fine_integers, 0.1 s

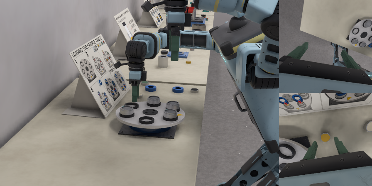R 507 -134 58, 0 1 -100, -9 -100 -1, 57. L 387 418 384, 0 0 -100, 0 -100 0, 110. Base. Camera 469 1754 688, 1 -95 -31, -100 -2 2
50745,-13384,5759,-31333,1399,-35,5653,38656,41804,38380,-31414,3,-26,11000,0,0,0

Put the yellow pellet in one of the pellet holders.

50799,-13383,5314,-31340,1420,-38,5653,38668,41799,38367,-31414,4,-20,11000,-12,-13,0
